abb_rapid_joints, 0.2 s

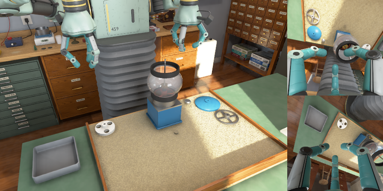R joints 111 40 -90 95 -119 128 98, 498 -223 1137, 0 0 -100, -5 100 0, 36, tips 0 -26 147, 22 13 147, -22 13 147. L joints 113 31 -95 99 -108 115 -14, 480 133 1119, 0 0 -100, 71 -70 0, 48, tips 0 32 132, 27 -16 132, -28 -16 132. Torso joints 379. Base. Camera 1120 -246 1393, -80 26 -55, 33 94 -3
T_ROB_R: MoveAbsJ [110.7,40.4,-89.6,94.8,-118.7,127.9,97.5], vmax, fine, tool0;
T_ROB_R: g_MoveTo 35.7;
T_ROB_R: Set_thumb [0.0,-26.2,146.7];
T_ROB_R: Set_index [22.3,12.7,146.6];
T_ROB_R: Set_middle [-22.2,12.8,146.6];
T_ROB_L: MoveAbsJ [113.1,30.9,-95.2,99.1,-107.8,114.7,-14.4], vmax, fine, tool0;
T_ROB_L: g_MoveTo 47.6;
T_ROB_L: Set_thumb [0.0,32.0,132.3];
T_ROB_L: Set_index [27.4,-15.6,132.4];
T_ROB_L: Set_middle [-27.6,-15.7,132.1];
Set_torso [379.1];
Set_base [0.0,0.0,0.0];

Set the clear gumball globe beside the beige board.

T_ROB_R: g_MoveTo 36.0;
T_ROB_R: Set_index [22.7,12.8,146.7];
T_ROB_R: Set_middle [-22.6,12.9,146.7];
T_ROB_L: MoveAbsJ [112.0,24.5,-92.3,100.8,-107.0,113.9,-7.7], vmax, fine, tool0;
T_ROB_L: g_MoveTo 47.4;
T_ROB_L: Set_thumb [0.0,32.0,132.6];
T_ROB_L: Set_index [27.0,-15.9,132.3];
T_ROB_L: Set_middle [-27.7,-15.8,132.1];
Set_base [0.1,-0.2,0.0];
